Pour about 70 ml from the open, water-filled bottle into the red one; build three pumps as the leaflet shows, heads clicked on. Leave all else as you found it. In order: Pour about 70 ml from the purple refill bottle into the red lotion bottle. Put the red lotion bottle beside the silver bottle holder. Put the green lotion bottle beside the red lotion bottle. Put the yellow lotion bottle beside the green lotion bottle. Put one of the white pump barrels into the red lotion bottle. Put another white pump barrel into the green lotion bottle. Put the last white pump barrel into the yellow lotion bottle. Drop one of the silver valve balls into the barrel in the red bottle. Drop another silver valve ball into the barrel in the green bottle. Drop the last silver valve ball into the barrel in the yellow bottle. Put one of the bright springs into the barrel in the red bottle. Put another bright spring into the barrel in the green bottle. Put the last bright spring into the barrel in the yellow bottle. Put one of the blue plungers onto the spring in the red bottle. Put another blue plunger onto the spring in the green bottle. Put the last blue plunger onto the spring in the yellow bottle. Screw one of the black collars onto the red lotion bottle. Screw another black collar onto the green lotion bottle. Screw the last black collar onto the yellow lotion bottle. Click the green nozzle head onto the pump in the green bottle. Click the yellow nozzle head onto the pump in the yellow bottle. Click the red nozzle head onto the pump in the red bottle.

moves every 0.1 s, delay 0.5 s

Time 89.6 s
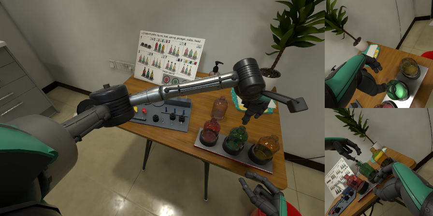C545 R558621290450514585586500551015t515532624i523561625m506562625r490540566l478539560e579586161 L567595332502600499418501443037t515480625i524428626m506428625r490460566l479461560e463563318 E527539

L461500539
L461500539e475492500
L461499538e477491499
L460499539e480492498
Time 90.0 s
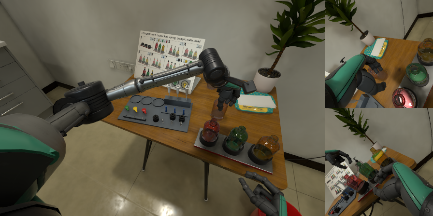C545 R558621290450514585586500551015t515532624i523561625m506562625r490540566l478539560e579586161 L551595348502600500417501444033t515477625i524429625m506429625r491460566l479461559e448562320 E527539

L460499539
L460500539501500501500
L461500538
L463499537
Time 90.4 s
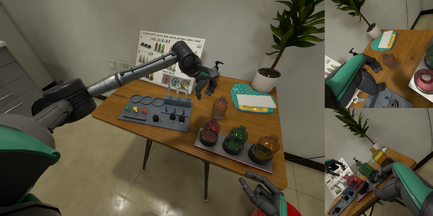C545 R558621290450514585586500551015t515532624i523561625m506562625r490540566l478539560e579586161 L534595364501600499417501444034t515477625i524429625m506428625r490460566l479461560e436560320 E527539

L467499533
L473499526
L480502519
L487507512501500500500
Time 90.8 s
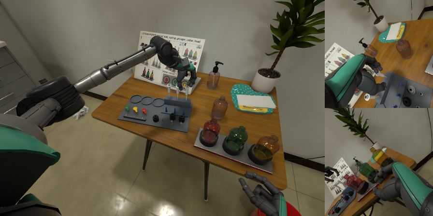C545 R558621290450514585586500551015t515532624i523561625m506562625r490540566l478539560e579586161 L518595380501600500417500444034t515477625i524429625m506428625r490460566l479461560e429557319 E527539

L494508506
L498505502
hold
L500500500
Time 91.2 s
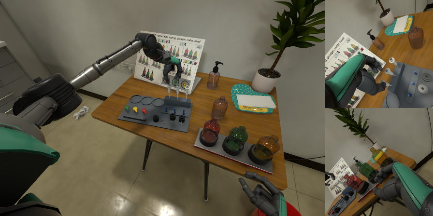C545 R558621290450514585586500551015t515532624i523561625m506562625r490540566l478539560e579586161 L505595393501600500417500444034t515477625i524429625m506428625r490460566l479461560e428556319 E527539

hold
L500504500
L499511501
L499518501
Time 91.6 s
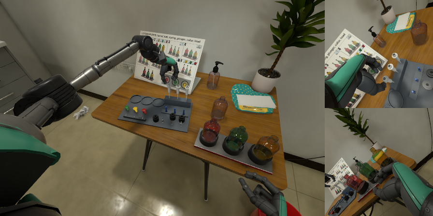C545 R558621290450514585586500551015t515532624i523561625m506562625r490540566l478539560e579586161 L503598396501600500417501444034t515477625i524429625m506428625r490460566l479461560e428556319 E527539

L500520501
L500519500
L500514500
L500508500
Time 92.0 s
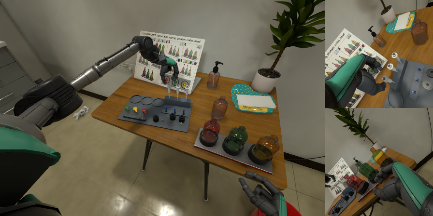C545 R558621290450514585586500551015t515532624i523561625m506562625r490540566l478539560e579586161 L503599396501600501417501444034t515477625i524429625m506428625r490460566l479461560e428557319 E527539

hold
hold
Lt500496500i500503500m500503500
Lt500494500i500505500m500505500
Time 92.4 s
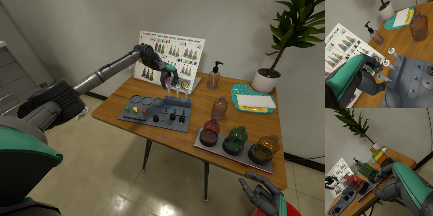C545 R558621290450514585586500551015t515532624i523561625m506562625r490540566l478539560e579586161 L503607396501600500417501444034t515477625i524429625m506428625r490460566l479461560e429559318 E527539

Li500505500m500505500
Lt500495500i500505500m500505500
Lt500495500i500505500m500505500
Li500505500m500505500
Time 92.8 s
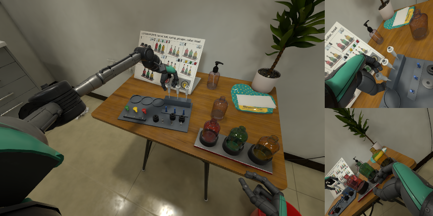C545 R558621290450514585586500551015t515532624i523561625m506562625r490540566l478539560e579586161 L503608396501600500417501444034t515477625i524429625m506428625r490460566l479461560e429560318 E527539

Lt500495500i500505500m500505500
Lt500495500i500505500m500505500
Lt500495500i500505500m500505500
Li500506500m500505500
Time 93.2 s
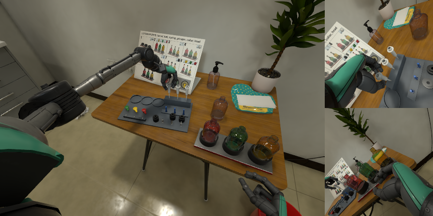C545 R558621290450514585586500551015t515532624i523561625m506562625r490540566l478539560e579586161 L503608396501600500417501444020t515471625i524435625m506435625r490460566l479461560e429560318 E527539

Lt500500499i500501500m500505500
Lm500505500
Lt501494498i499504498m500501499r500500499l500500499
Lt501491499i499506499r500500497l500500498
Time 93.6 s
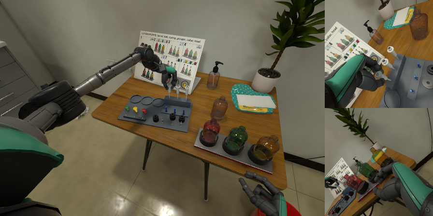C545 R558621290450514585586500551015t515532624i523561625m506562625r490540566l478539560e579586161 L503608396501600500417501444010t515466625i524440626m506441625r490460566l479461560e429560318 E527539

Li499505499l501500497
L500498500t501493499r500500497
L500488500t501494498m500501499r500500497l501499498e498493502
L500475500l500499498e496488504
